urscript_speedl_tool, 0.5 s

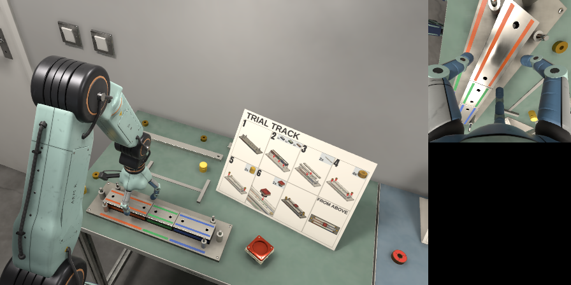R -187 953 676, -5 100 1, 35 1 94, 88, tips 0 -58 146, 43 25 146, -43 25 146. Base. Camera 1011, 4 71 70, 100 -6 0

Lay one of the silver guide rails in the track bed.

speedl(in_tool([0.004, 0.091, -0.071, -0.01, -0.03, -0.02]), a=5)
rq_move(96)
set_thumb([0.000, 0.000, 0.000])
set_index([0.000, 0.000, 0.000])
set_middle([0.000, 0.000, 0.000])
set_base([0.000, 0.000, 0.000])
